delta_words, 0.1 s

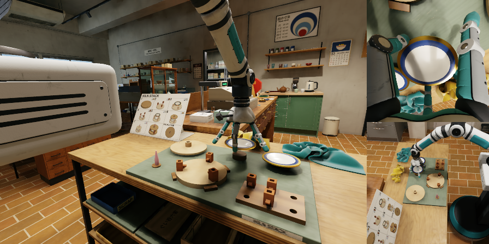R 218 241 645, 0 100 0, 55 0 84, 111, tips 0 -66 146, 96 -32 143, 37 50 146, -36 50 147, -99 -32 140. Base. Camera 325, -1 22 98, 100 4 0

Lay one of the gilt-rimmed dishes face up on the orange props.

R left 16 up 5 near 8 close 15t500515499i505499496m492490500r508488499l499500500 B500500500
